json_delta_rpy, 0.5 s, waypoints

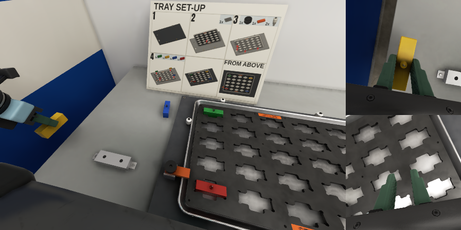R 437 -488 140, 48 -12 -87, -22 -98 1, 24. L 360 461 117, 37 1 -93, -3 -100 -2, 25. Base. Camera 192 18 433, 66 15 -73, 22 -98 0

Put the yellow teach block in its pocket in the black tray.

{"right": {"position": {"x": -0.1, "y": -0.1, "z": 0.1}}, "left": {"position": {"x": -0.4, "y": -0.4, "z": 0.5}, "rotation": {"roll": 0.1, "pitch": -0.1, "yaw": 0.0}, "grip": 0.16}, "base": {"forward": 3.0, "left": -11.1, "turn_left": -0.5}}
